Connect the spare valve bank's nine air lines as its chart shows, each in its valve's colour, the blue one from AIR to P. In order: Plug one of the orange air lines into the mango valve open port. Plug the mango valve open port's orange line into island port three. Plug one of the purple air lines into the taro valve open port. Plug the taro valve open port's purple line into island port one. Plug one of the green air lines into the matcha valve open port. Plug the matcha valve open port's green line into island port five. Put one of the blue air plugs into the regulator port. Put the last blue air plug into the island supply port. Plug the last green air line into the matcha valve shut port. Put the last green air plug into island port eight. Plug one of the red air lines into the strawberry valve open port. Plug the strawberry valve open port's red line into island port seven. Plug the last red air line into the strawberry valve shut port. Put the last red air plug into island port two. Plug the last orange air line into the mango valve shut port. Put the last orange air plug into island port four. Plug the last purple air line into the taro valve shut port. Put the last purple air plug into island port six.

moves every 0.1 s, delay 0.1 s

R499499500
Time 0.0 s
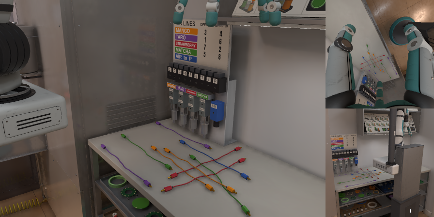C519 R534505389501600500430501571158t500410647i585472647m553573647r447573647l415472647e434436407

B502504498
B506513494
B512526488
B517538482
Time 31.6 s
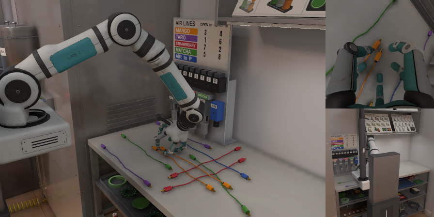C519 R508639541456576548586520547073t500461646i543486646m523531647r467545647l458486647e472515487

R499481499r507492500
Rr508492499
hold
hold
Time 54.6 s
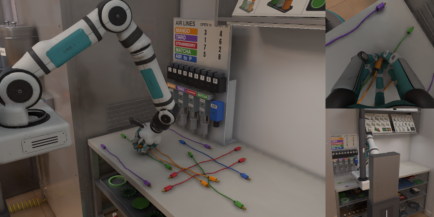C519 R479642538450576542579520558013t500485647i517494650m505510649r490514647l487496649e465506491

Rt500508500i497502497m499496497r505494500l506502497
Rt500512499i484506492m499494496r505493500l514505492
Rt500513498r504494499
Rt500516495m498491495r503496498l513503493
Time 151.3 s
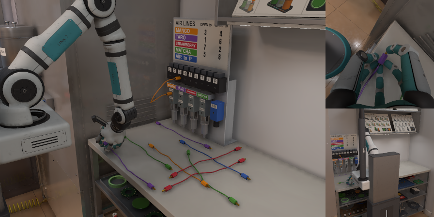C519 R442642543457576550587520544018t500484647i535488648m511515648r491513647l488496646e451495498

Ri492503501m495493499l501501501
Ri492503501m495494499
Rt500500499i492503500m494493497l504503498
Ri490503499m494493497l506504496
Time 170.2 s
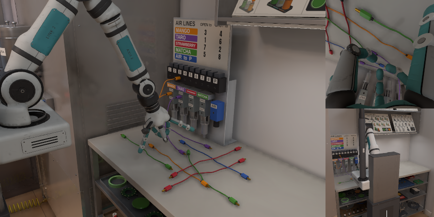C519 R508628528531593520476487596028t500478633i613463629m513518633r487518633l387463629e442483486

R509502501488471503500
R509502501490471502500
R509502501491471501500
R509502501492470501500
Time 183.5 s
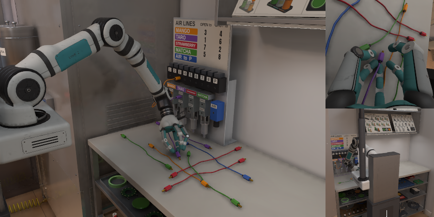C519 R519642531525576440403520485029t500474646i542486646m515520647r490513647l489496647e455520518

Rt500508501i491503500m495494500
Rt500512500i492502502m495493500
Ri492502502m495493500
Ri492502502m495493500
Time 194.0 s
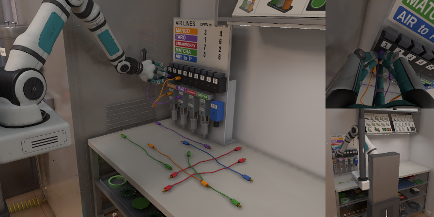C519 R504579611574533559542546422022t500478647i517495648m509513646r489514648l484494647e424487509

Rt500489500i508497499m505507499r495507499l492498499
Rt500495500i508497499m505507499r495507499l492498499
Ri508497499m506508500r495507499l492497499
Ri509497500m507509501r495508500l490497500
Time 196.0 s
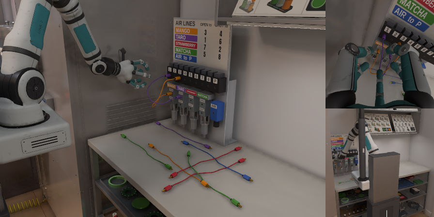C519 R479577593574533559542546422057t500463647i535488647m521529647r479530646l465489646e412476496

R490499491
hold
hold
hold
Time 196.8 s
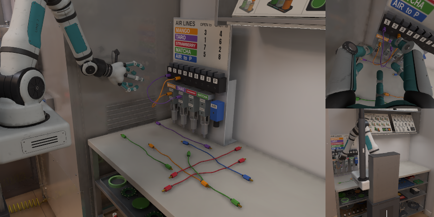C519 R472580585574538555530554421061t500461642i587472646m522531643r478531642l413471646e408473492

R483522470510519521500t500509492m495493492r505493492l486496489
R484522469511520520500t500508496m494492496r506492496
R484522469510522520500m494492499r506492499
R485522470510523519500t500503500m497495500r503495500
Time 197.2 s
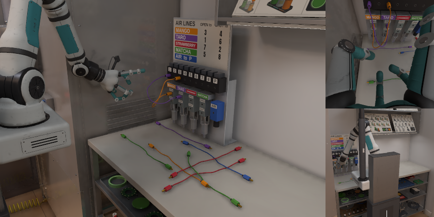C519 R466589573574552542494568427042t500471633i612464630m517523633r483524633l388464630e406472491

R486521473510523517500t500503500m498497499r502497499
R489520476510524516500t500504500
R493517482511525515500t500497501
R496515487511525513500t500501498i498501502m497496498r503496498l503501502
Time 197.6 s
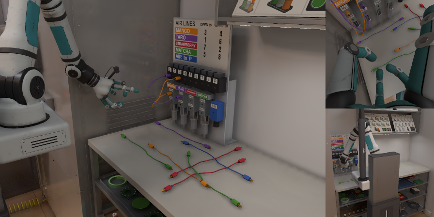C519 R460599561570566526452571448031t500476633i613464629m513518633r486518632l387464629e405472490

R499513491511525512500t500502499i500500499m499500500r501500500l500499500
R500513493512526511500t500505498i499500501m499499499r501499499l501500500
R502512494512527510500t500507496i495501504m497496497r503496497l504501504
R503511495512527510500t500509495i494502505m495493495r504493495l506502505
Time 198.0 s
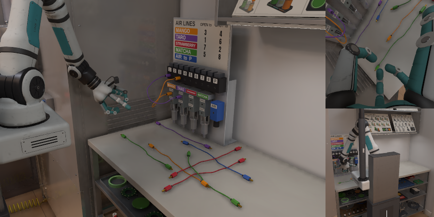C519 R458606557565575513426566485027t500477631i612464630m512517632r488517631l388463630e406474494

R503510497512526509500t500499503i502499498m502502502r498502502l498500498
R504510498511527509500t500495504l496499496
R504509499511527508500t500495504r497505504
R504508499512527507500
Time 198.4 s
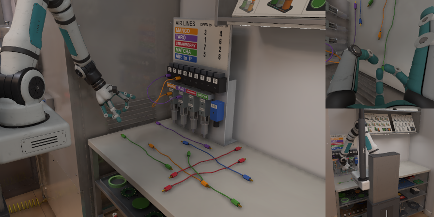C519 R460611555556583501420553529024t500480632i611464631m511516631r488516631l389464631e409476498

R505509499512527507500
R506509500511528507500
R506508500510528507500
R505508500510528506500
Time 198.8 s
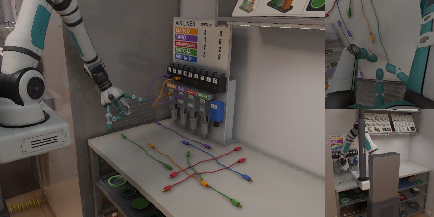C519 R462616556544589494440535572028t500478633i613463629m513518633r487518633l388463629e414479502

R506508500510528506500
R506508501510528506500
R506508501510528505500
R506508501509528505500
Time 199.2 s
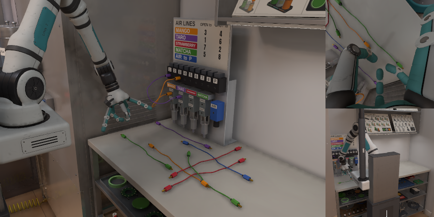C519 R464620556534594491470520593028t500478633i613463629m513518633r487518633l388463629e418481504

R506507501509529505500
R506508500508529506500
R506508501508529506500
R506508500508529505500
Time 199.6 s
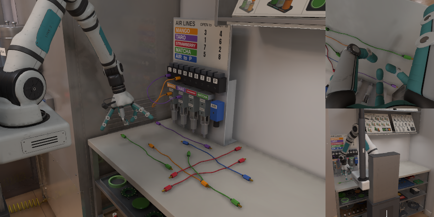C519 R466624557522597491512506599028t500478633i613463629m513518633r487518633l388463629e423484506

R506508501507529505500
R506508500506529505500
R506508500506529505500
R506508500506529505500
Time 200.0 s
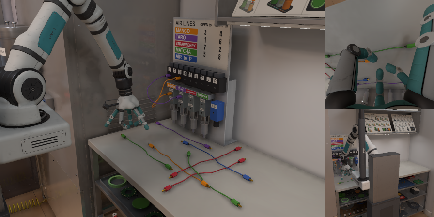C519 R469628558511599494554499584028t500478633i613463629m513518633r487518633l388463629e428487507

R506507501505526504500
R505506501504523504500
R503505499503518503500
R502503499502513502500
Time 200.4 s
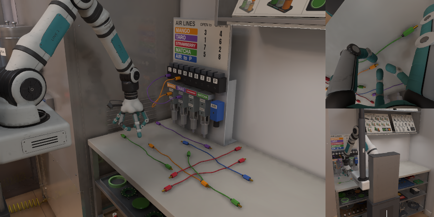C519 R471631559503600498583499556028t500478633i613463629m513518633r487518633l388463629e433489508

R501500499501507501500
hold
R500499499
hold
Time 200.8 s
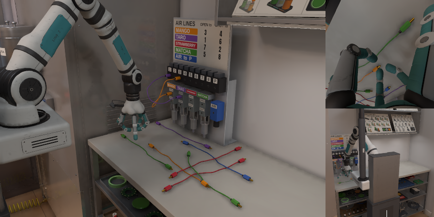C519 R472632559501600499589500545028t500478633i613463629m513518633r487518633l388463629e434490508

B500499500
B500493500
B500481500
B500467500
B500455500
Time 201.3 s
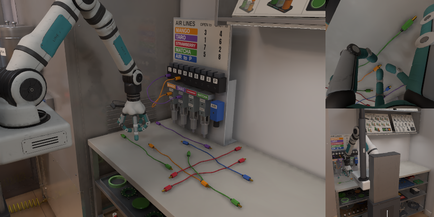C519 R473633557501600499589500545028t500478633i613463629m513518633r487518633l388463629e436490505

B500446501
B500441501
B500440500
B499441500
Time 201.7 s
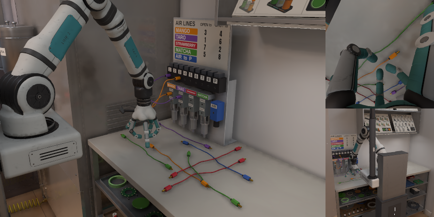C519 R487632538501600500589500545028t500478633i613463629m513518633r487518633l388463629e449490487

B499446500
B500454500
B500465500
B500477500
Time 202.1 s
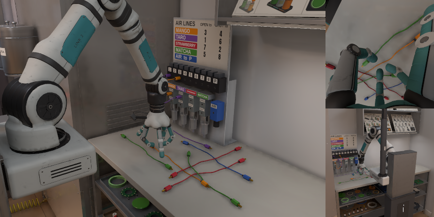C519 R500632519501600500589500545028t500478633i613463629m513518633r487518633l388463629e463490468

hold
hold
hold
hold
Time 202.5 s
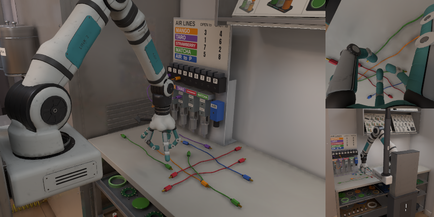C519 R504632514501600500589500545028t500478633i613463629m513518633r487518633l388463629e466490463

hold
hold
hold
hold
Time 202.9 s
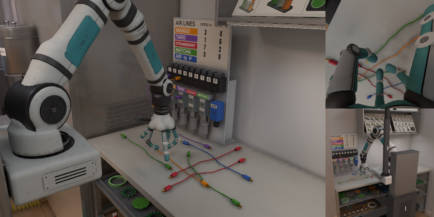C519 R504632514501600500589500545028t500478633i613463629m513518633r487518633l388463629e466490463

R493499508500497500500t500499500m501501500r499501500
R485499519499493500500t500497500m502503500r498503500
R477499531499489501500
R471499539499487501500
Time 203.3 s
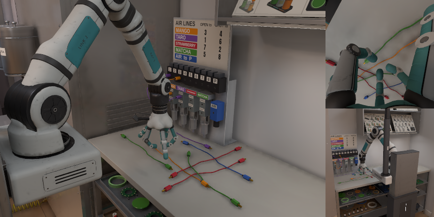C519 R501632519501600499587500550030t500477633i613463629m514519633r487519633l388463629e464491465

R468499542499486501500t500499500
R468500543499486501500
R468499543500486501500
R468499542501487501500
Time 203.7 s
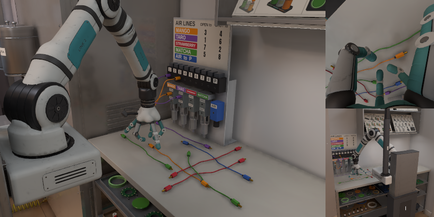C519 R486633540500600496573503568035t500475633i613463629m515521633r485520633l388463629e456498477

R468499542501488500500
R469499543501488500500
R468499543501488501500
R469499541502489501500
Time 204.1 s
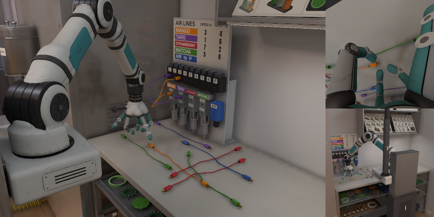C519 R472633559500600497559502581035t500475633i613463629m515521633r485521633l388463629e449506486

R472499537502490500500
R475499532502492500500
R481499525502494500500
R486499518502496500500
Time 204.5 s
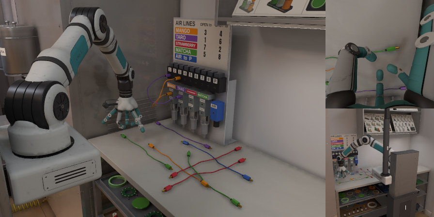C519 R461633574500600498548501588035t500475633i613463629m515521633r485521633l388463629e445513491

R493498509
R497499502501499501500
hold
hold
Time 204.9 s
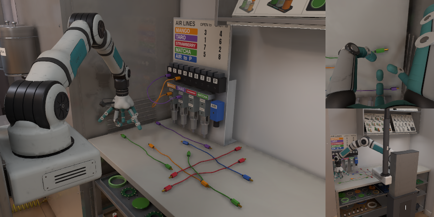C519 R457633579500600500544500590035t500475633i613463629m515521633r485521633l388463629e443516493

hold
hold
R500498499
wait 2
R500498498
hold
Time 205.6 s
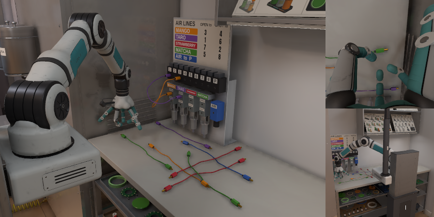C519 R457633579500600500544500590035t500475633i613463629m515521633r485521633l388463629e443516493

hold
R500514499
R500529499500499500500
R499535499
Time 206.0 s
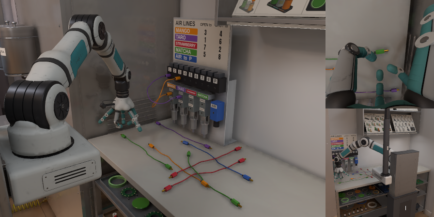C519 R457637579500600500544500590035t500475633i613463629m515521633r485521633l388463629e444517494

R499532499501499499500
R499523498
R500512498
hold
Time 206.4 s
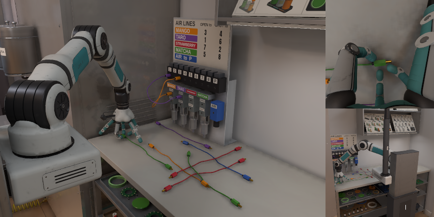C519 R457649579500600500543500590035t500475633i613463629m515521633r485521633l388463629e444526497

R500500499
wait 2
Rt500502500m499498500r501498500
Rt500505500m497496500r503496500
Rt500505500m497496500r503496500
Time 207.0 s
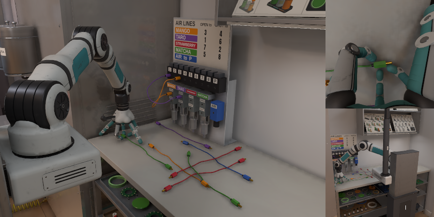C519 R457650579500600500543499590033t500476633i613463629m515520633r486520633l388463629e444527498

Rt500505500m497496500r503496500
Rt500505500m497496500r503496500
Rt500505500m497496500r503496500
Rt500500499m500500499r503496500
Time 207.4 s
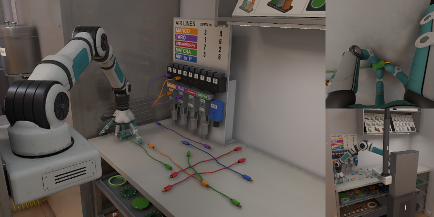C519 R457650579500600500543499590021t500482633i613463629m511515633r489515633l388463629e444527497

Rr503495499
Rr503495499
Rt500499500r503496500
Rt500504498i499501501m498497498r502498498l500500501
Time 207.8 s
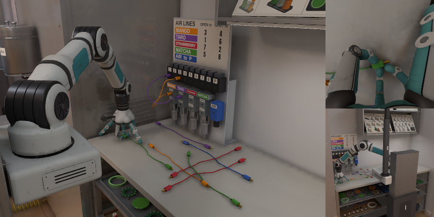C519 R457650579500600500543499590018t500481632i613463629m511516632r493510633l388463629e444527497

Rt500512492i495502504m494491493r505493492l503501503
Rt500518486i494502505m490486488r509488486l506502505
Rt500517485i494502505m491488489r509485485l506502505
R500498498t500517487i494502505m491487489l506502505
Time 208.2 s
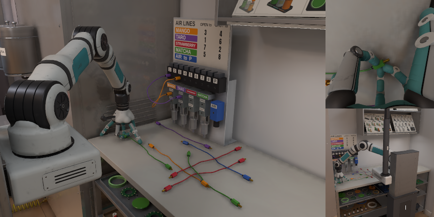C519 R457650579500600500543500590011t500486630i607465634m508512630r496511631l391464632e444527497

R500495499i494502505r508484486l506502505
R500492498500501501500t500516487i494502504l506502505
R503490494500507501500t500516486i494502504m491486487r508483485l506502505
R506490489500515500500t500517486i494502504l506502504
